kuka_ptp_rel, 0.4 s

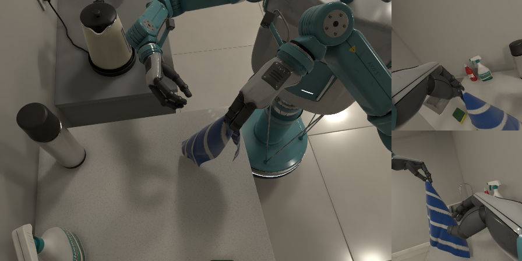R joints 40 60 -15 109 120 -43 14, 511 -204 1109, -4 92 -39, 92 18 35, 22, tips 15 28 124, 21 65 125, 4 65 125. L joints 115 5 -61 87 46 -96 71, 568 -45 1257, 37 -20 -91, -93 -1 -38, 0, tips 12 -45 124, 22 -50 126, 4 -50 125. Torso joints 254. Camera 829 36 1749, -37 -23 -90, -58 82 3

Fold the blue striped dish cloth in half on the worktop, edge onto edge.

R: PTP_REL {A1 -3.47, A2 -0.98, A3 2.19, A4 -0.76, A5 2.83, A6 -0.79, A7 -2.92}
R: GRIP(22.2)
L: PTP_REL {A1 0.41, A2 -0.38, A3 -0.15, A4 -0.34, A5 -0.06, A6 -0.51, A7 -0.41}
